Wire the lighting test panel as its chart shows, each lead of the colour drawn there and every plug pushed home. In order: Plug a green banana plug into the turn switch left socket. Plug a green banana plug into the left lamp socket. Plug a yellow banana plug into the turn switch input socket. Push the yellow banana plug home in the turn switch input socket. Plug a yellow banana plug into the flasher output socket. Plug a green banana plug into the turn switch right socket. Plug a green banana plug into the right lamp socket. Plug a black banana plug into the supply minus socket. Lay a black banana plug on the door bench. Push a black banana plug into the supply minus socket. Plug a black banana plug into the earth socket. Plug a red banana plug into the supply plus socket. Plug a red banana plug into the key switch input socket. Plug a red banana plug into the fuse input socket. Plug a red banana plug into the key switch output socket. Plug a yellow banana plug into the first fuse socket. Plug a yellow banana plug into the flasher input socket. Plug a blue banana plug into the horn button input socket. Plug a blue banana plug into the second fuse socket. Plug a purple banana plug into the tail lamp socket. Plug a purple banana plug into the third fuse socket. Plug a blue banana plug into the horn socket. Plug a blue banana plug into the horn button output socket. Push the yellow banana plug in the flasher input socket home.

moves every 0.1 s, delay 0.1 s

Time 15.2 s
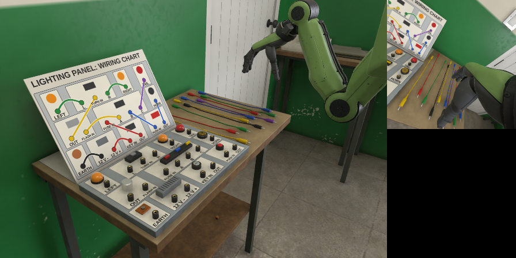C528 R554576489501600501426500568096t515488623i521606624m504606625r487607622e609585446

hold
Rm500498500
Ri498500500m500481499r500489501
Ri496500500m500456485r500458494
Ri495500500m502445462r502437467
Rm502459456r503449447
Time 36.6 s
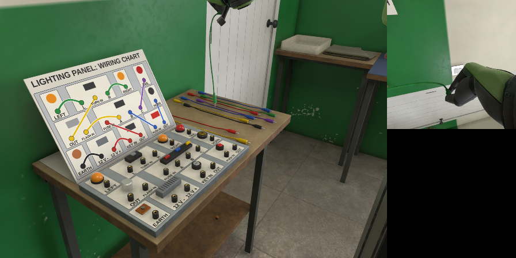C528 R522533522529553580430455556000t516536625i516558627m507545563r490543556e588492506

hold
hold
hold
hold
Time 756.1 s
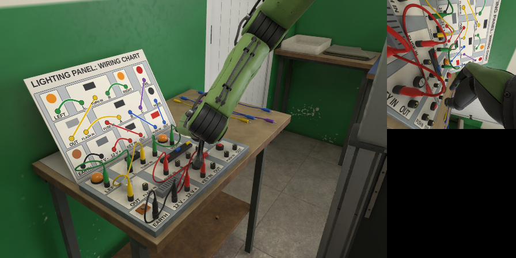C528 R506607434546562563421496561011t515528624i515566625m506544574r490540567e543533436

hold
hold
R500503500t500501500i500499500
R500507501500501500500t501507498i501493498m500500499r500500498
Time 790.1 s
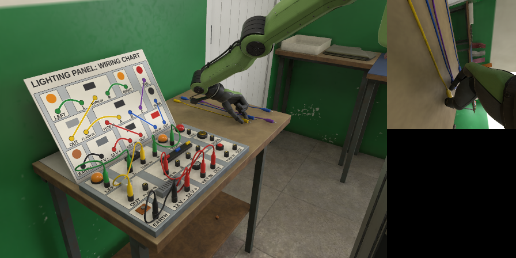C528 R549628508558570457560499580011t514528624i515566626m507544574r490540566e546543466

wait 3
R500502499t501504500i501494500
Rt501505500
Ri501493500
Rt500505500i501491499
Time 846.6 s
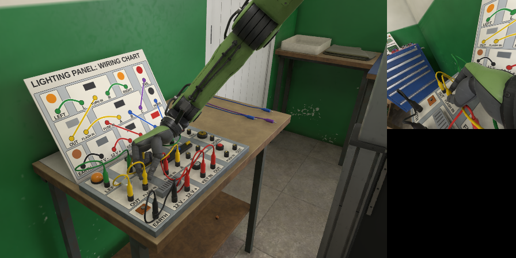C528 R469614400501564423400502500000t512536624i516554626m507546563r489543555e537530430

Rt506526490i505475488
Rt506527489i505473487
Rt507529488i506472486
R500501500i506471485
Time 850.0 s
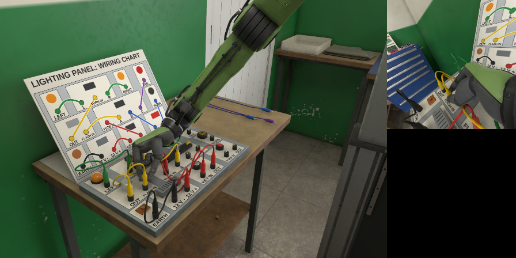C528 R469614400501564423400502501000t512536624i516555626m507545564r489543557e537530429

Rt503492500i499511499m500500506r500499506
Rt501493500i499507500r500500505
Rt501496500i500502500r500500503
Rm499499501
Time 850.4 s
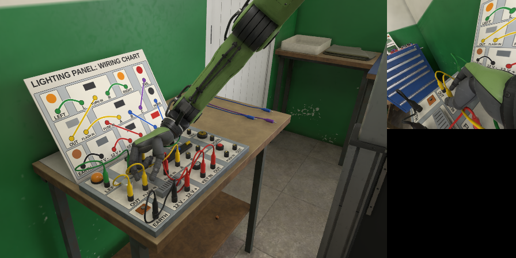C528 R469614400501564423400502501012t515528624i515566625m507544573r490540565e537530429

Ri500499500
Rt500501500
Rt500507499i501495499r500500499
Rt500512497i501491497m500500497r500500497
Rt499500500i499501500m500500501r500500501
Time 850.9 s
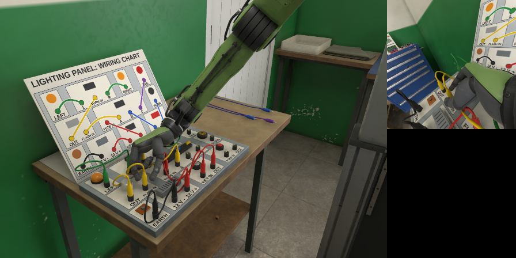C528 R469614400501564423400502501007t516530624i516563625m506543574r490540565e537530429

Rt499495501r500500501
Rt499493502i499506502r500500502
R500499501500499500500t499495501i500502501
R500497503
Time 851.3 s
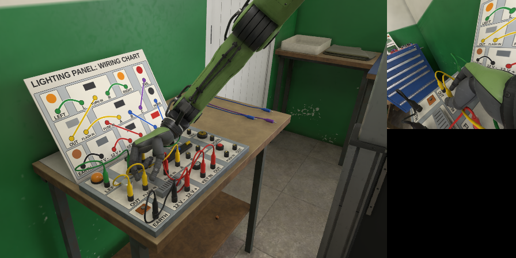C528 R469614400501564423400502501011t515528624i515565625m506543575r490540566e537530429

R500494507500498501500
R500491511500497502500
R500486516500495502500
R501481520500493502500
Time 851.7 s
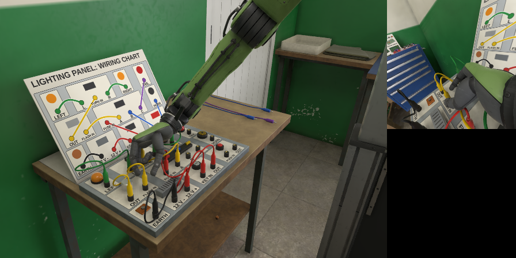C528 R469611403502564423400500497012t515527625i515565626m506543575r490540566e536529431

R499475520500491502500
R497471518501489503500t500501500
R496469511502486504500
R497468506503484505500
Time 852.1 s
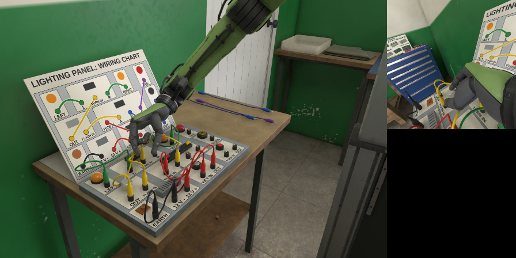C528 R469601411511565425402497483012t515527625i515565626m506543575r490540566e534522438

R497468500503483505500t500501500
R499470495503483504500
R501475494502485503500
R503482494502488502500
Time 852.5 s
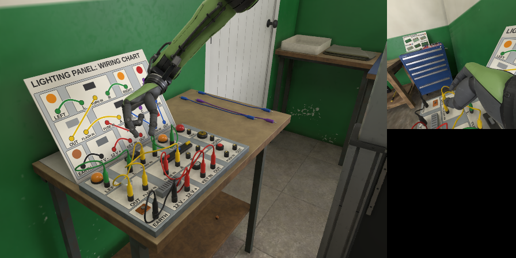C528 R469588411524570433409492459011t515528625i515565626m506543575r490540566e528510445

R503488495501492501500
R502492496500495501500
R501496499
R501499500500499500500
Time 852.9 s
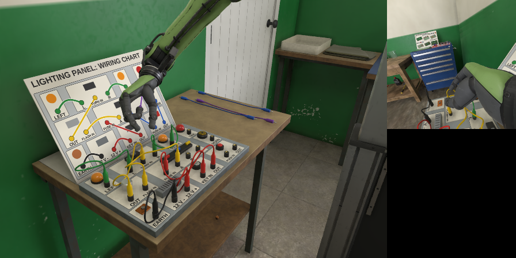C528 R470583409529572437414490450011t515528625i515565626m506543575r490540566e525505447

hold
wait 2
B500500496
B500500488
B500500477
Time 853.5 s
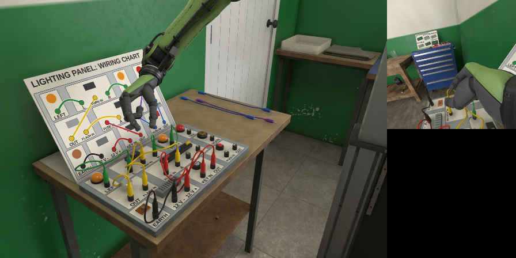C528 R471583410529572437414491450011t515528625i515565626m506543575r490540566e525504447

R500500501 B500500467
B500500458
B500500450
R501500501 B500500442
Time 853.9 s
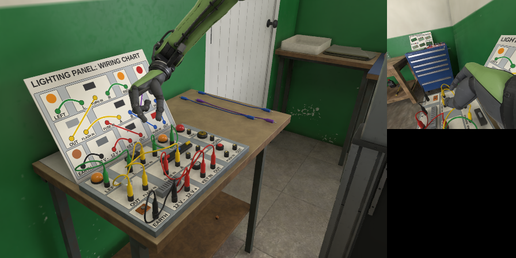C528 R474583423524572434410491458011t515528625i515565626m506543575r490540566e532504456

B500500435
R501500501 B500500430
B500500425
B500500421
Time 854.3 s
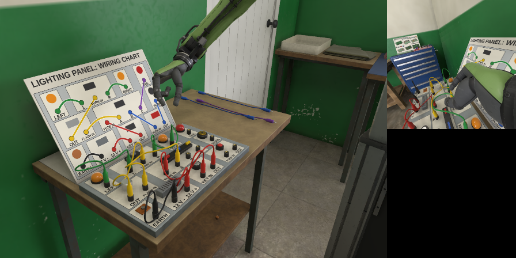C528 R484584450511572431404491475011t515528625i515565626m506543575r490540566e547504470

R500500500 B500500419
B500500418
B500500418
R500500500500500500500 B500500419
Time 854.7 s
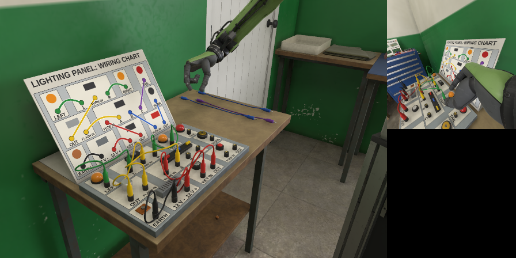C528 R505584480494572431400491499011t515528625i515565626m506543575r490540566e571504485

B500500422
B500500426
B500500431
B500500437
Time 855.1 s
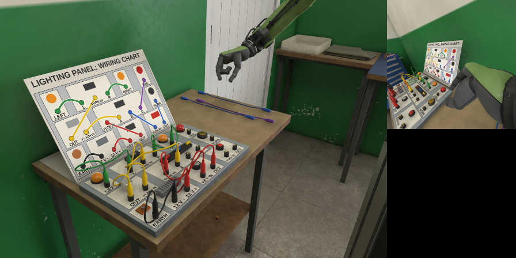C528 R531584504478572434403491522011t515528625i515565626m506543575r490540566e596504493

B500500443
R499500499 B500500451
B500500460
B500500470
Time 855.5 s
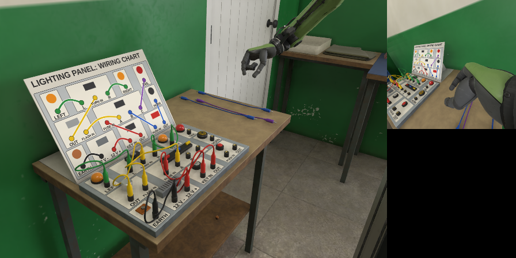C528 R553584517467572439408491539011t515528625i515565626m506543575r490540566e616504495

R499499499 B500500479
B500500489
R498500499
hold
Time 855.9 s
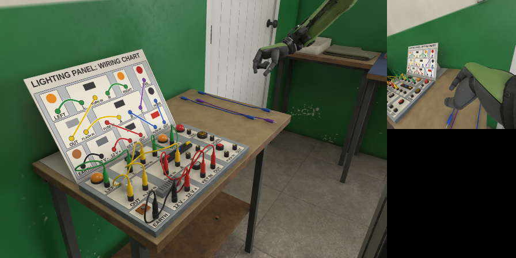C528 R562583521463572441411491545011t515528625i515565626m506543575r490540566e624504495

hold
hold
hold
R498499503502500499500
R496499506504500498500
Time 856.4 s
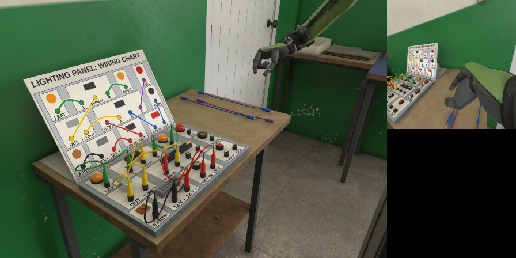C528 R562584520463572441411491545011t515528625i515565626m506543575r490540566e624504495

R492499511508499496500
R489499516511499494500
R487499520514500492500
R486500522516500492500
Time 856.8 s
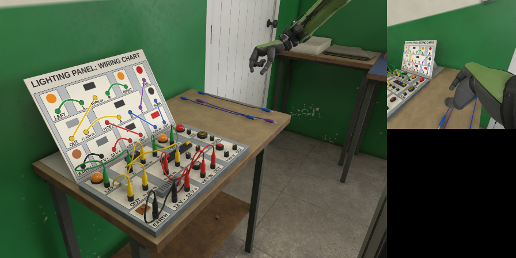C528 R559584525468580449410491543011t515528625i515565626m506543575r490540566e622501497

R486502521517501491500
R487504519517502491500
R488505518517503492500
R491506517517504492500
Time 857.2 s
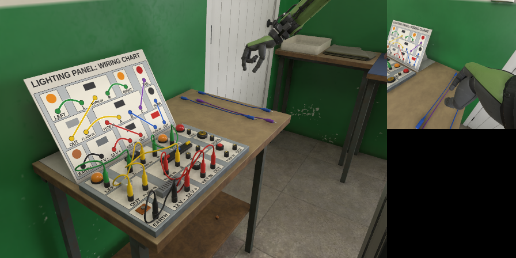C528 R553585535478593470410493542011t515528625i515565626m506543575r490540566e619494501

R493508514516505493500
R494509511515507493500
R495508509514508494500
R496507509514509494500
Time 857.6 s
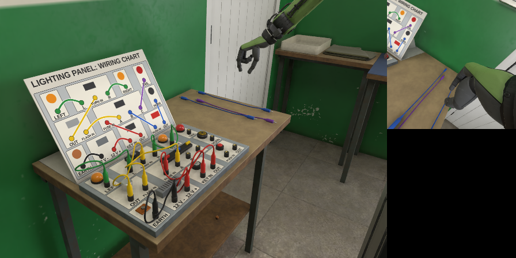C528 R551589542488599494412492547011t515528625i515565626m506543575r490540566e617492502

R498507508513511494500
R499506507512512495500
R500505506512512495500
R501504506511513495500
